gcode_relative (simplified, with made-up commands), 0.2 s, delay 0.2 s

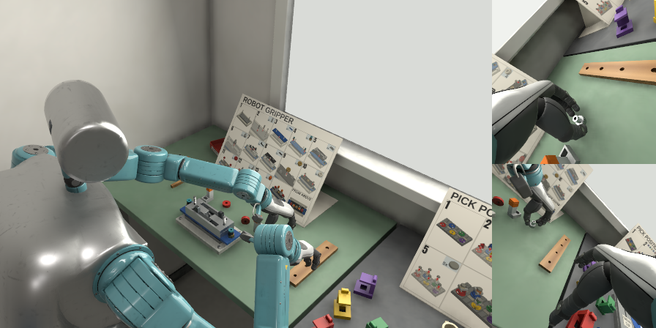R 488 -255 108, 0 0 -100, 100 0 0, 96, tips 15 -12 123, 21 106 124, 4 106 125. L 631 -67 26, -1 0 -100, -93 37 1, 28, tips 15 -24 124, 21 -68 125, 4 -67 125. Base. Camera -133 -734 970, 56 60 -57, 75 -67 3

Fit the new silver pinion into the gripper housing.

T2 G91 G1 X0.0 Y0.0 Z0.0 A0.0 B0.0 C0.0 S23.3
T2 M100 (thumb) 0.0 2.5 0.8
T2 M100 (index) 0.5 -1.4 0.8
T2 M100 (middle) 0.0 -1.1 0.4
